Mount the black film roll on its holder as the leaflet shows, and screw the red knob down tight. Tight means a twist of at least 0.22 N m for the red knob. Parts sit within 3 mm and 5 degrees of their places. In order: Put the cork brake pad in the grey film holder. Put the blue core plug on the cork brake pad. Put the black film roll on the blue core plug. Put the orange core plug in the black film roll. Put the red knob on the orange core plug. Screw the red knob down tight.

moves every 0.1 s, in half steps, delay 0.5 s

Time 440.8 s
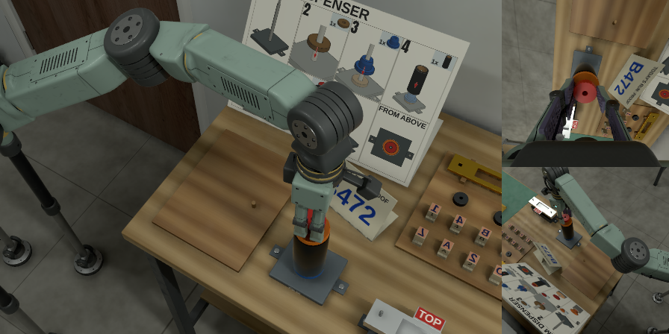C556 R518702361500600500539500592038e453666418

R500500500500532500500
R500500500500530500500
R500500500500526500500
R500500500500516500500
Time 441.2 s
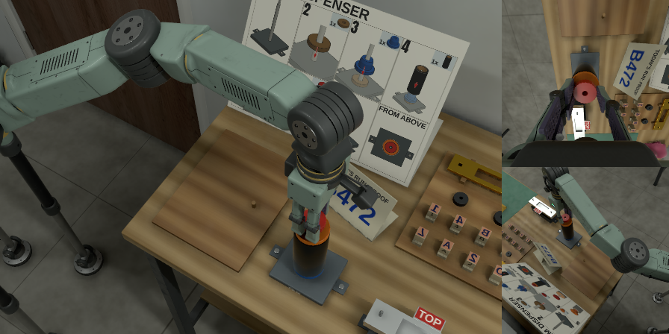C556 R518702361500600500559500581038e453666418

hold
hold
R500500500500508500500
R500500500500536500500
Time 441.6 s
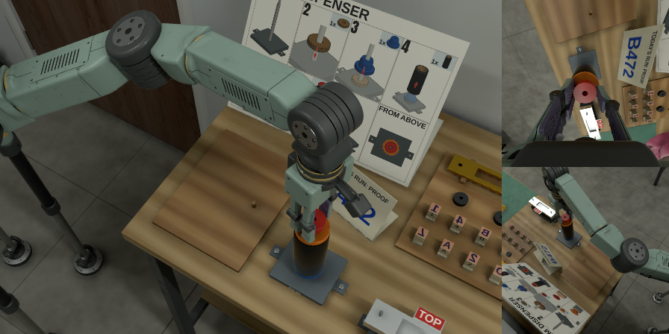C556 R518702361500600500576500565038e453667418

R500500500500560500500
R500500500500568500500
R500500500500572500500
R498500499500570500500
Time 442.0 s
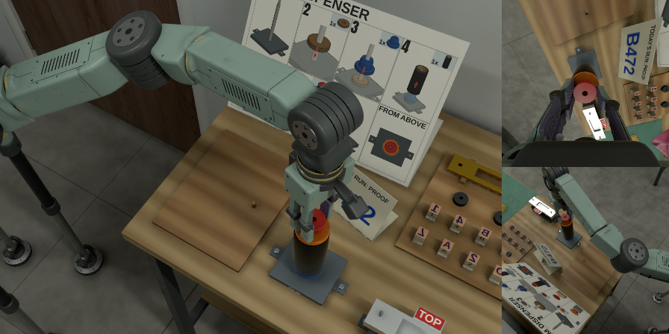C556 R518702361500600500579500561038e453667418

R498500499500572500500
R500500500500572500500
R500500500500572500500
R500500500500572500500
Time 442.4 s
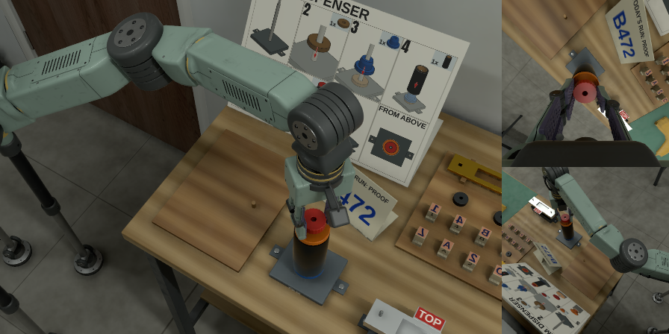C556 R518702361500600500598500521038e453667418

R500500500500572500500
R500500500500572500500
R500500500500572500500
R500500500498572499500
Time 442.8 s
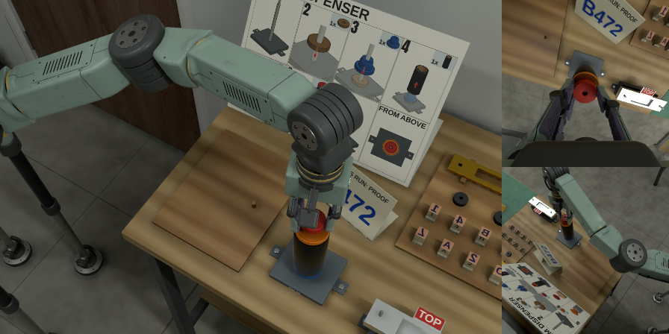C556 R518702361500600500595500468038e454668418

R500500500498570499500
R500500500500572500500
R500500500500570500500
R500500500500572500500
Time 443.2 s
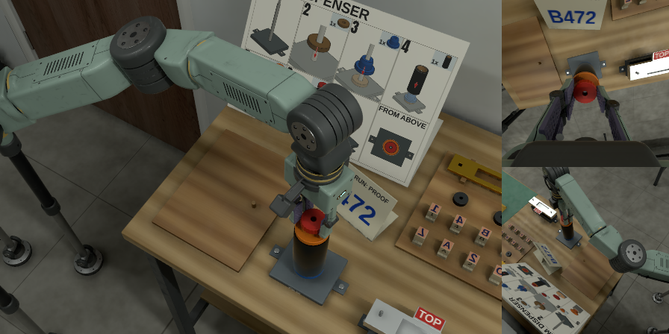C556 R518702361500600500564500423038e454669418

R500500500500562500500
R500500500500534500500
R500500500500510500500
hold
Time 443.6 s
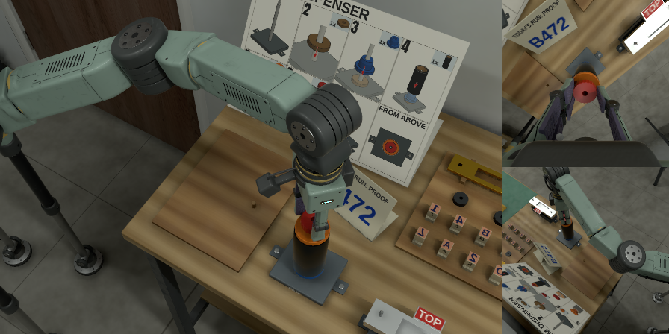C556 R518702361500600500515500401038e454670418

hold
R500500500500500500520
hold
hold
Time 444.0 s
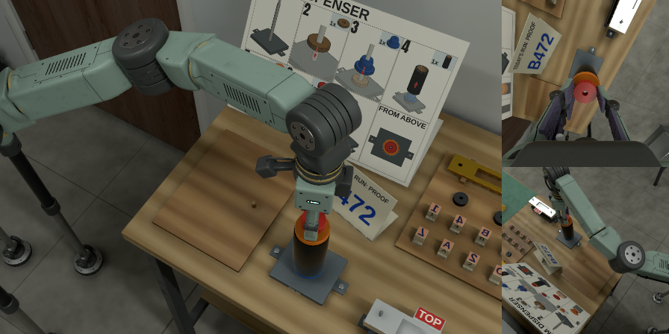C556 R518702361500600500480500402038e455670418

hold
hold
hold
hold
hold
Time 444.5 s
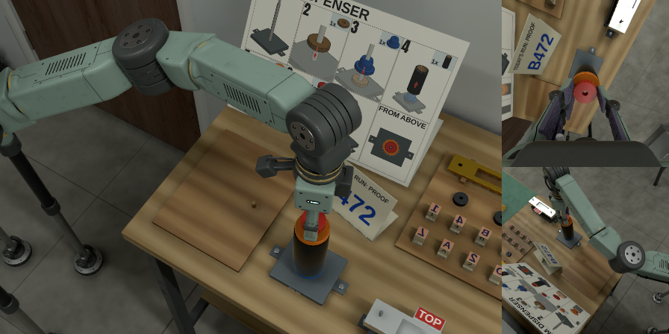C556 R518702361500600500479500402045e455670418

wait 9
R500500500500492500500
R500500500500470500500
R500500500500448500500
R500500500500440500500
R502500501500438500500
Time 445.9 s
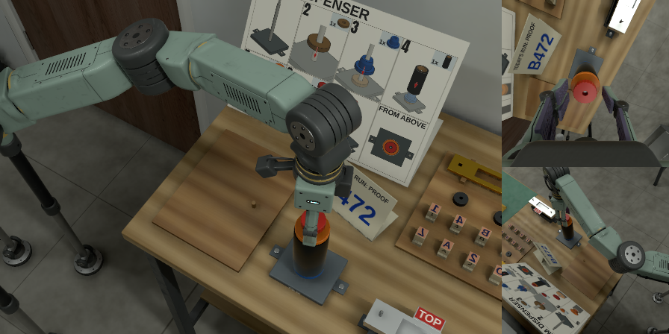C556 R518702361500600500479500402058e454670418

R502500501500440500500
R500500500500440500500
R499500502500440500500
R499500502500438500500
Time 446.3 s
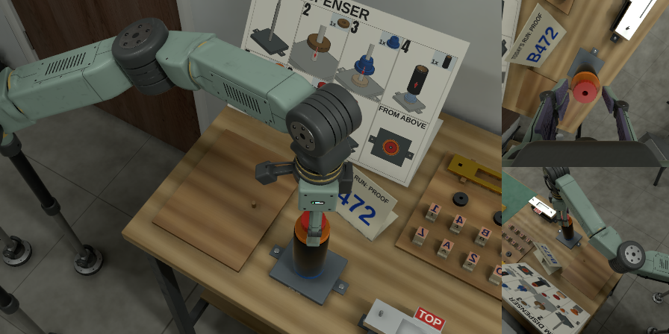C556 R518702361500600500500500400058e454670418

R500500500500438500500
R500500500500440500500
R500500500500440500500
R500500500500440500500
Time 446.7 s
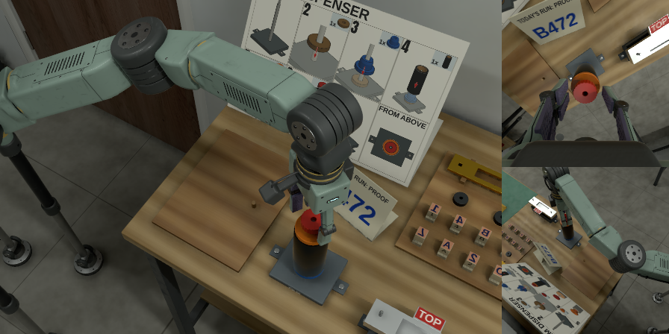C556 R518702361500600500545500411058e454670418

R500500500500440500500
R500500500500440500500
R500500500500438500500
R500500500500440500500
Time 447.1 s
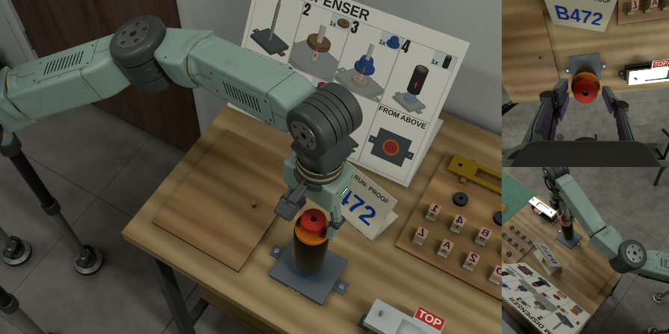C556 R518702361500600500581500441058e454669418

R500500500500440500500
R500500500500438500500
R501500498500440500500
R501500498500440500500
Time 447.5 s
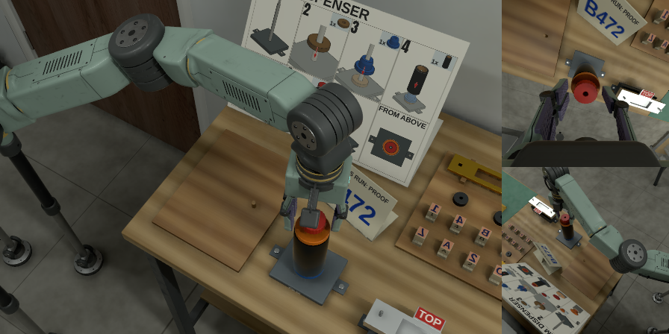C556 R518702361500600500599500483058e454668418

R500500500500438500500
R499500502500440500500
R499500502500440500500
R500500500500440500500
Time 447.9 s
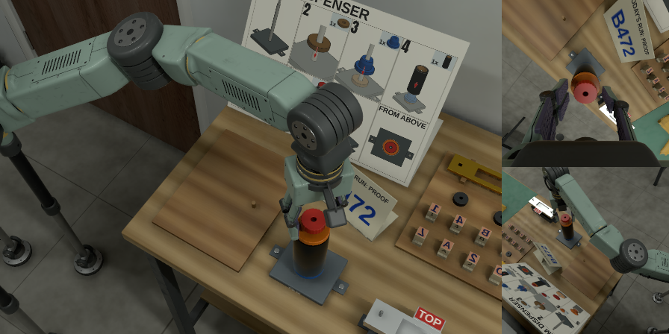C556 R518702361500600500595500530058e453667418

R500500500500438500500
R500500500500440500500
R500500500500448500500
R500500500500470500500
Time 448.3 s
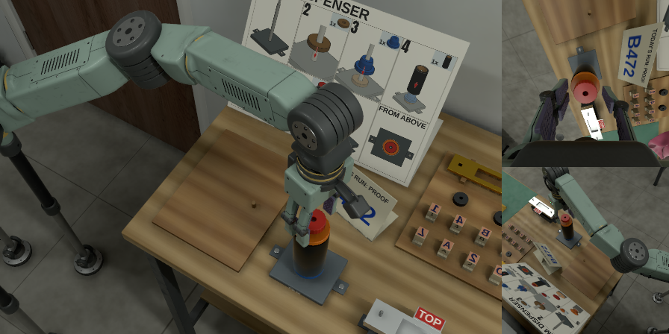C556 R518702361500600500572500569058e453667418

hold
hold
R500500500500500500500
hold
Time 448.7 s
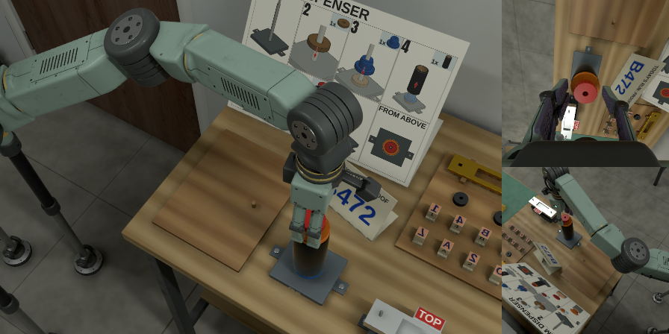C556 R518702361500600500534500594058e453666418

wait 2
R500500500500500500460
R500500500500500500460
R500500500500500500460
R500500500500500500460
R500500500500500500460
R501500498500500500490
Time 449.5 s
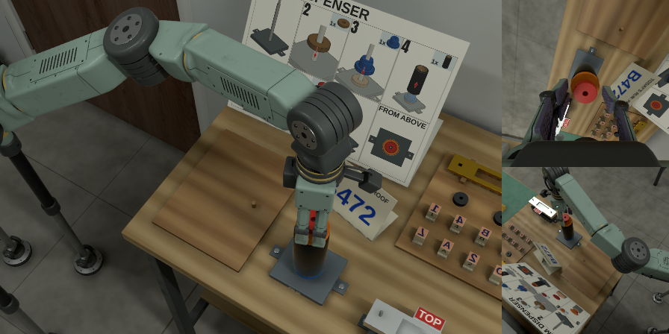C556 R518702361500600500520500598058e452665418

R501500498500500500490
R500500500500500500490
hold
hold
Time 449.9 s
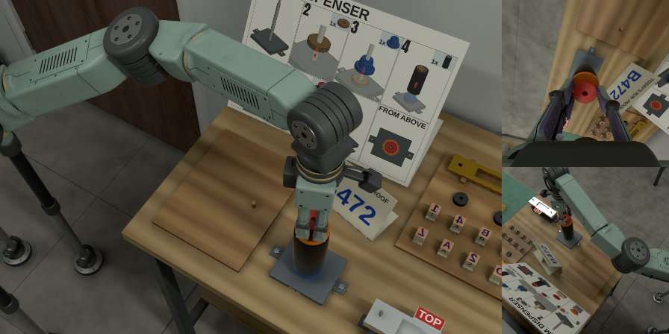C556 R518702361500600500520500598039e452665418

hold
hold
hold
hold
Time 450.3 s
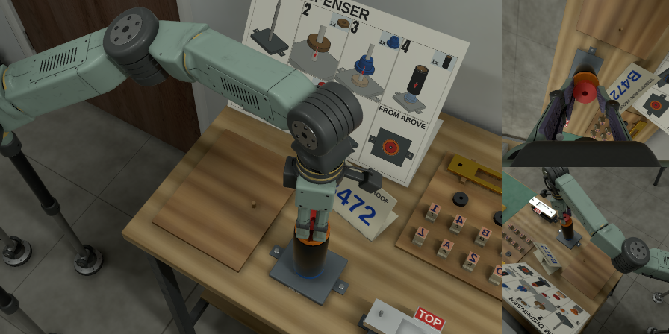C556 R518702361500600500520500598038e452665418

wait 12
R501500498500510500500
R501500498500540500500
R501500498500568500500
R500500500500578500500
R500500500500580500500
R500500500500578500500
R500500500500578500500
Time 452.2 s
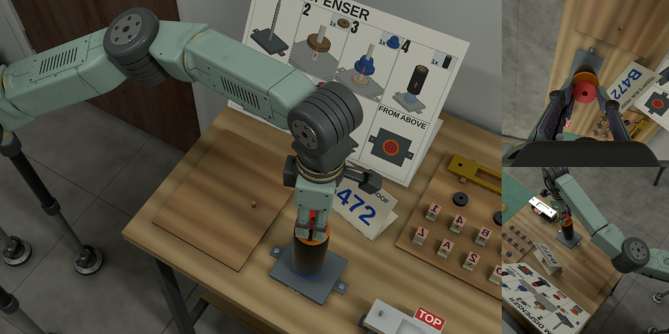C556 R518702361500600500527500596038e452665418

R500500500500578500500
R498500499500578500500
R498500499500578500500
R500500500500578500500
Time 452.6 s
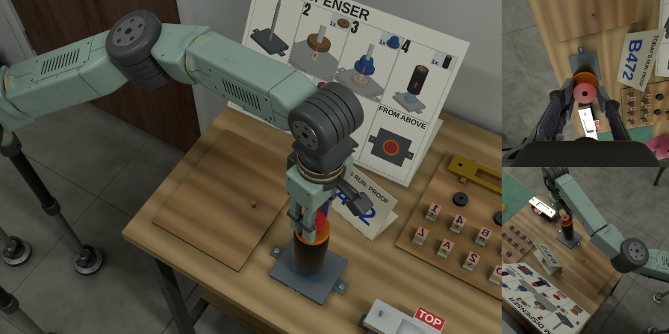C556 R518702361499600500576500565038e453667418

R500500500500578500500
R500500500500578500500
R500500500500578500500
R500500500500580500500
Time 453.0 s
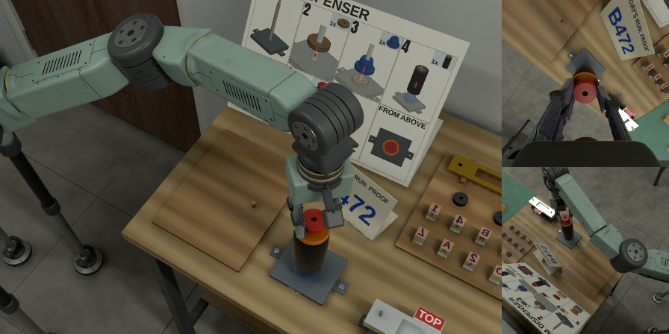C556 R518702361500600500599500511038e453668418

R500500500500578500500
R500500500500580500500
R500500500500580500500
R500500500500578500500
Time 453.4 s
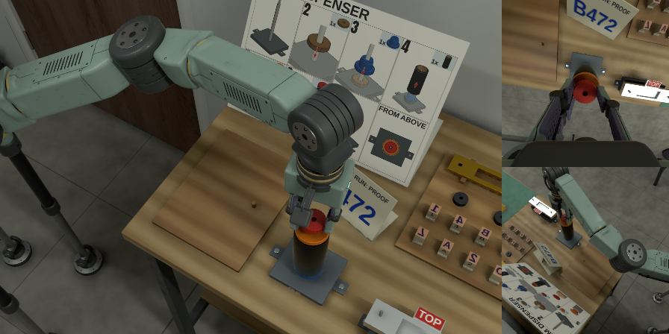C556 R518702361500600500589501454038e454669418

R500500500500578500500
R500500500500578500500
R500500500500568500500
R500500500500540500500
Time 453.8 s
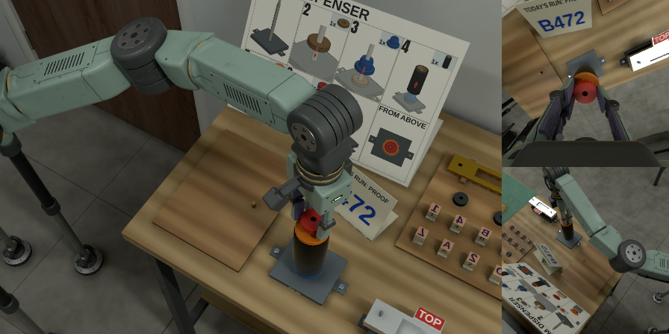C556 R518702361500600501547501412038e454670418

hold
hold
R500500500500500500520
hold
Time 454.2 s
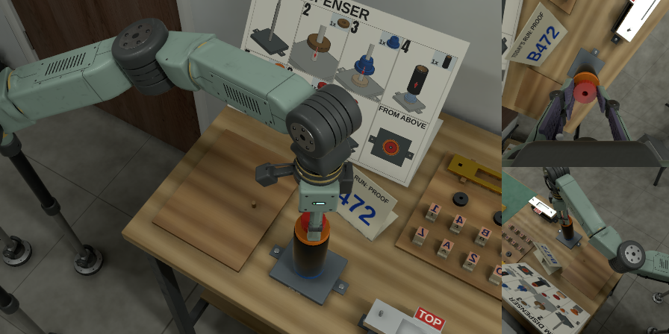C556 R518702361500600501490501400038e454670418

hold
hold
hold
hold
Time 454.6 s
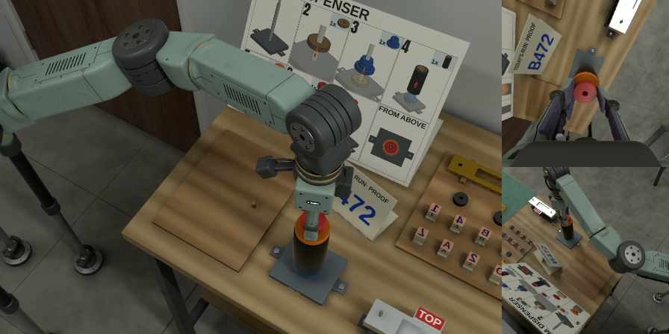C556 R518702361500600501480501402038e455671418

hold
hold
hold
hold
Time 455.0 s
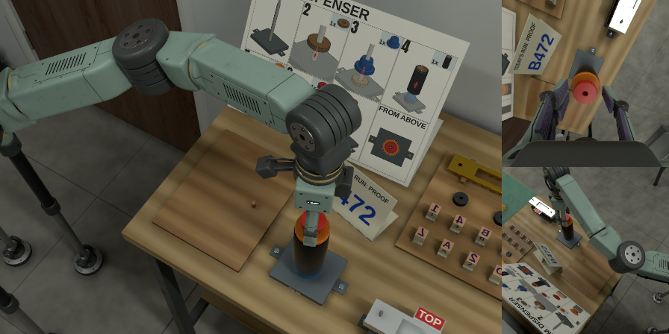C556 R518702361500600501479501402058e455671418

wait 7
R500500500500492500500
R500500500500470500500
R500500500500448500500
R500500500500440500500
R500500500500440500500
R500500500500440500500
R502500501500440500500
R501500503500440500500
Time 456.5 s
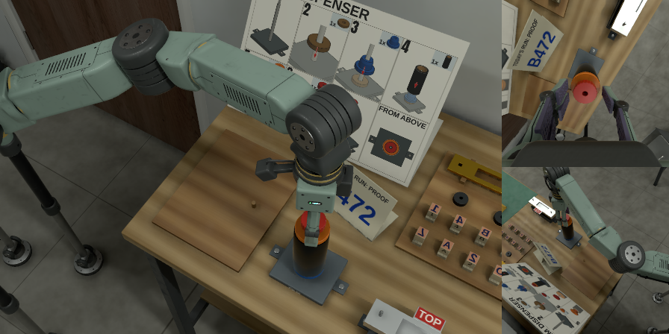C556 R518702361500600501490501401058e454670418

R499500502500438500500
R500500500500440500500
R500500500500440500500
R500500500500440500500
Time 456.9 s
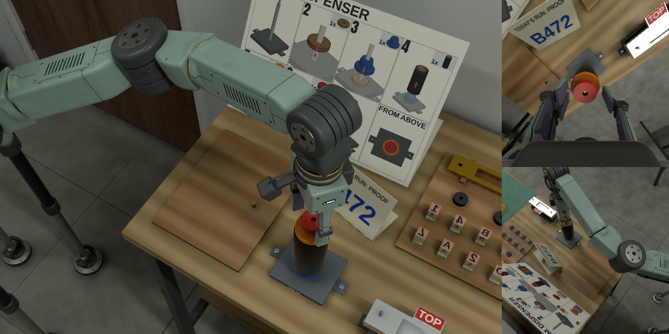C556 R518702361500600501535501406058e454670418

R500500500500440500500
R500500500500438500500
R500500500500440500500
R500500500500440500500
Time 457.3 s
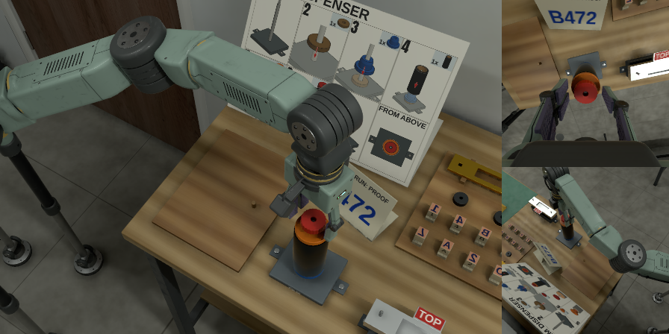C556 R518702361500600501573501432058e454669418

R500500500500438500500
R500500500500438500500
R500500500500438500500
R500500500500440500500
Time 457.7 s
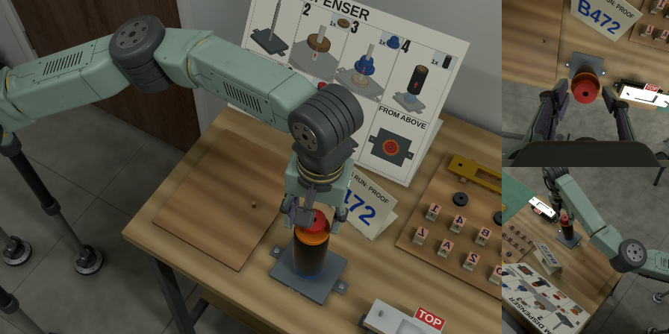C556 R518702361499600501596501472058e454668418

R500500500500440500500
R500500500500440500500
R500500500500440500500
R500500500500440500500
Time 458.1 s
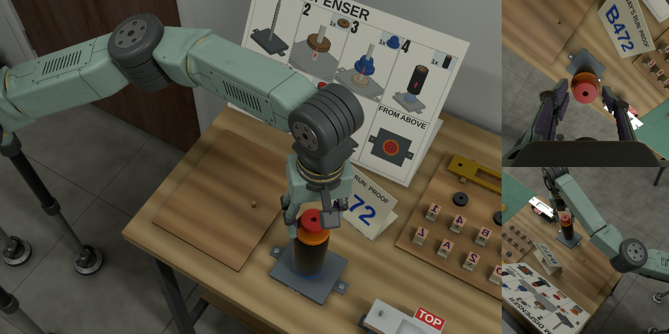C556 R518702361499600500598501518058e453668418

R498500499500438500500
R498500499500438500500
R500500500500440500500
R500500500500448500500
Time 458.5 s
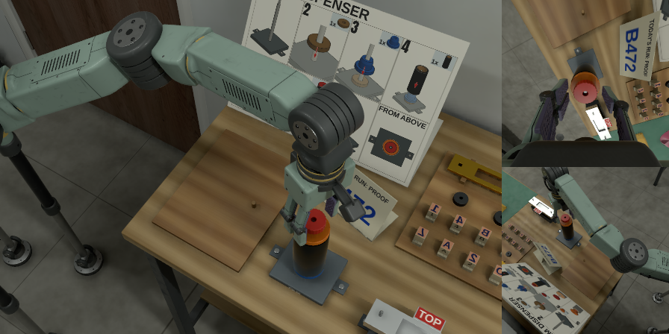C556 R518702361499600500580501561058e453667418

R500500500500470500500
R500500500500490500500
hold
hold
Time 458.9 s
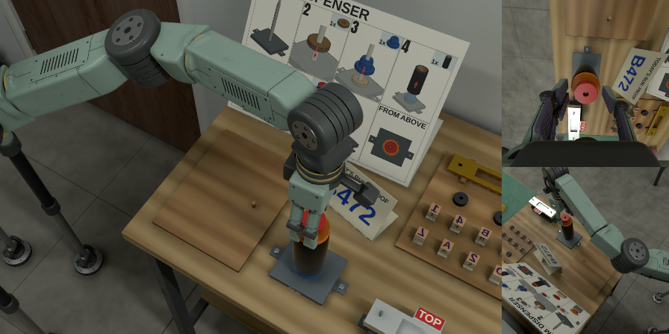C556 R517702361499600499544501590058e453666418

hold
hold
hold
R500500500500500500460
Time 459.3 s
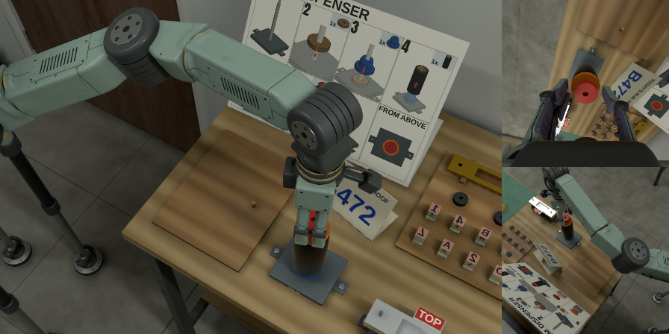C556 R518702361500600499520501598058e453665418

R500500500500500500460
R500500500500500500460
R500500500500500500460
R500500500500500500460
R500500500500500500490
R500500500500500500490
R500500500500500500490
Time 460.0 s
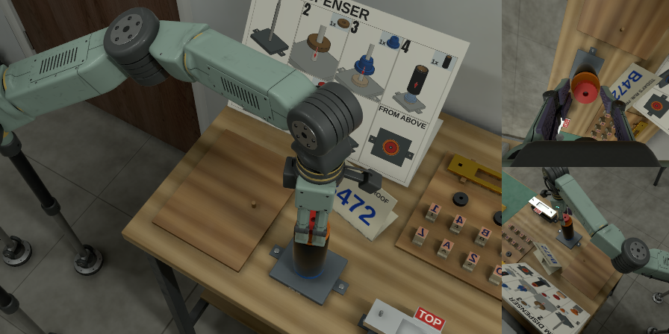C556 R518702361499600499520501598048e453665418

hold
hold
hold
hold
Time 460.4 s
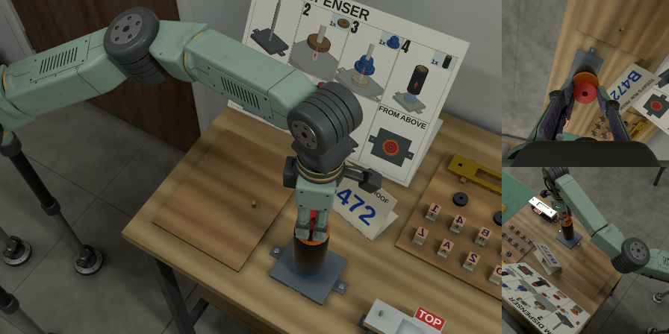C556 R518702361500600500520500598038e452665419

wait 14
R501500498500510500500
R501500498500540500500
R501500498500566500500
R500500500500576500500
R500500500500580500500
R500500500500580500500
R500500500500578500500
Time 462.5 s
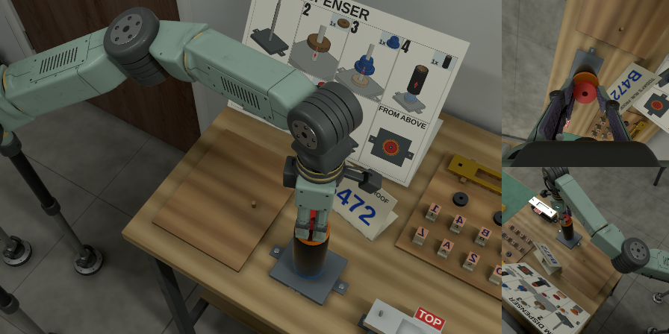C556 R518702361499600500523501597038e453666418

R500500500500578500500
R500500500500578500500
R500500500500578500500
R500500500500578500500
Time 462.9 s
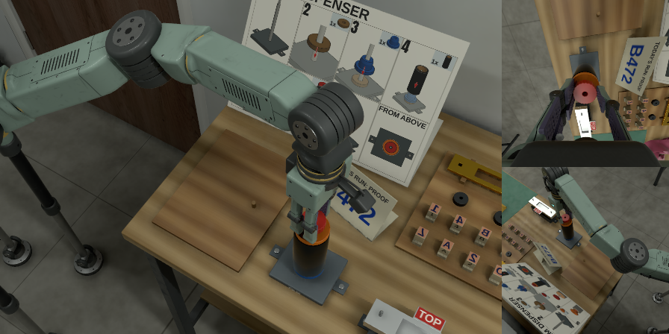C556 R518702361499600500571501571038e453667418

R500500500500578500500
R500500500500578500500
R498500499500578500500
R498500499500578500500
